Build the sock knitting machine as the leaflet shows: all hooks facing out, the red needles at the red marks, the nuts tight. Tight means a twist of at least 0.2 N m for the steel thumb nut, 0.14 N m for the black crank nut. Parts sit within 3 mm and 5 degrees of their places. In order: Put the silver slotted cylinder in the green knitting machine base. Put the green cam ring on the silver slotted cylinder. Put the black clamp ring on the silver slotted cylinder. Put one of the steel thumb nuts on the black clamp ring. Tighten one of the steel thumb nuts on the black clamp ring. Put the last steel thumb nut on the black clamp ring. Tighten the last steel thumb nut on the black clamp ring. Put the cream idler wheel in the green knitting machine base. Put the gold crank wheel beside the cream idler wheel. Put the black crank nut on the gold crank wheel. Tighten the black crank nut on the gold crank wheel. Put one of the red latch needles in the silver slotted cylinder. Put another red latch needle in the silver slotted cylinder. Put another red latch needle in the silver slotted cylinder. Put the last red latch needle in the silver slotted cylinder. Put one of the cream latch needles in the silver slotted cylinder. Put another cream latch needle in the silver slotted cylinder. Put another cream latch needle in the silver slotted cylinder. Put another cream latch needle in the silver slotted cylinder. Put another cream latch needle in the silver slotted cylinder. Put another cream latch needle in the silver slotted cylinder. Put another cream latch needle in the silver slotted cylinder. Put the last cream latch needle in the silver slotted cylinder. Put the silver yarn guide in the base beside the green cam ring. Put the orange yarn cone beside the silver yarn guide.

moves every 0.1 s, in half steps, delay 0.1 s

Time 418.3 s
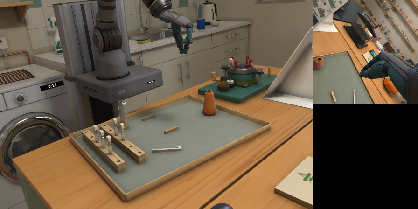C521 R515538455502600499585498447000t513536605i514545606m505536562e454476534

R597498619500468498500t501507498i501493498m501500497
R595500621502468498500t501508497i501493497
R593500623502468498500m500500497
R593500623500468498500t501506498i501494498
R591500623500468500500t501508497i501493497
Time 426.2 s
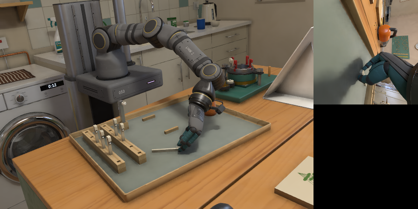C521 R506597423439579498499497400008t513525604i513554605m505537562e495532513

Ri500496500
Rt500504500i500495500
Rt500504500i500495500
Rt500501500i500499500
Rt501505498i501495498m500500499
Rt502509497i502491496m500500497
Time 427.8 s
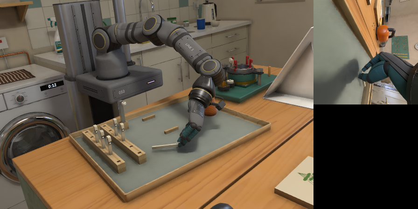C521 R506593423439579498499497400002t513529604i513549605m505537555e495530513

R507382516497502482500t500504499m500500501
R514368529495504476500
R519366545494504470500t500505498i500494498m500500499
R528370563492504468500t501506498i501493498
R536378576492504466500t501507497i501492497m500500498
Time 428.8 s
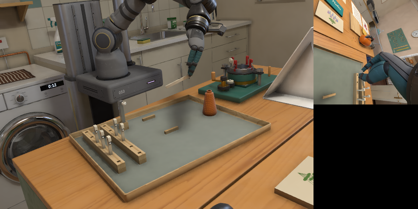C521 R518549443471595492492489401001t513529604i514549605m505538553e488493537

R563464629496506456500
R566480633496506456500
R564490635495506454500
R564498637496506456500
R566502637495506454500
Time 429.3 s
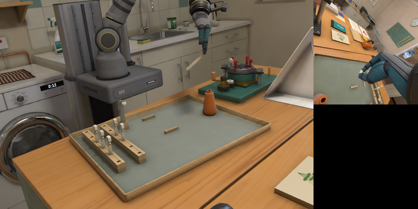C521 R531542468499599487485487402001t513529604i513549605m506538553e478484553

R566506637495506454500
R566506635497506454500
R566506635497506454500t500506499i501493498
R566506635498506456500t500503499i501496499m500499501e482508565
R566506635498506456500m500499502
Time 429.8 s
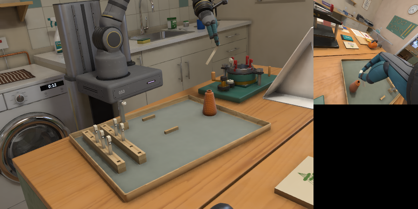C521 R546542494529594483477490403002t513529604i513549605m506538553e470480565

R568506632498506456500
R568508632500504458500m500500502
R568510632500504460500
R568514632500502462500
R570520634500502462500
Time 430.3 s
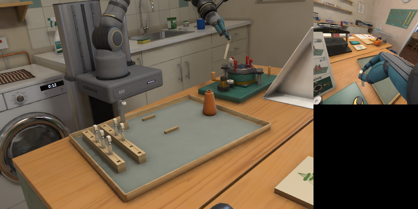C521 R560542519554582480471495404002t513528604i514549605m506537555e469485579

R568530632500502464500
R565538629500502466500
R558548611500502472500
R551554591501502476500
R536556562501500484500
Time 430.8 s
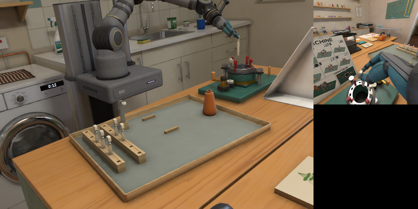C521 R574547544571567478469501405002t513528604i514549605m506537555e473497593

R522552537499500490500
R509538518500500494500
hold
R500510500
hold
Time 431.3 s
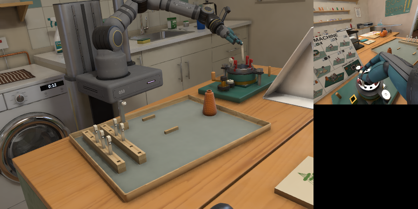C521 R579555553576561477469503405002t513528604i514549605m506537555e476506598

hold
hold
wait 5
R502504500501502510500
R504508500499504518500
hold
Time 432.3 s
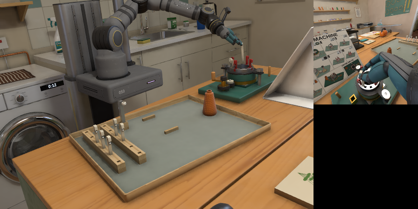C521 R579556553575562477468503405002t513529604i514549605m506537555e476506597

hold
R500502498500502504500
hold
hold
hold
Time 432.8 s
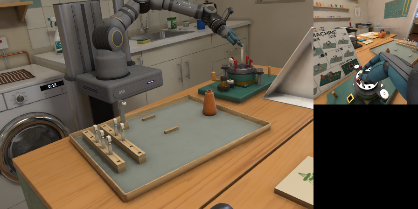C521 R580557553570567475466500406002t513529604i514549605m506537555e479506596

hold
R498514498498500500500
R498522498
R498522498498500502500
hold
hold
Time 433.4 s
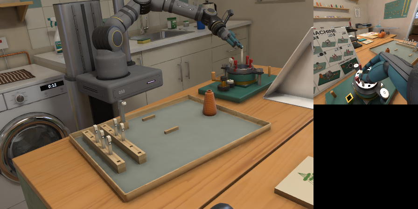C521 R579559553570567475466499406002t513529604i514549605m506537555e479507596

R500504498
hold
hold
Rt501504499
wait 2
R498514500
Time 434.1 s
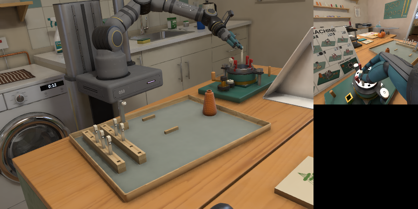C521 R579560553569567475466499406002t513528604i514549605m506537555e479507596

R498526500
R498538500
R500542500
R498542498
R498538498
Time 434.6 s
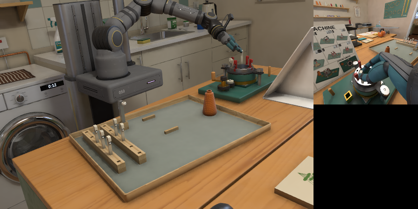C521 R579564553569567475466499406002t513528604i514549605m506537555e480509597

R498528496
hold
hold
hold
hold
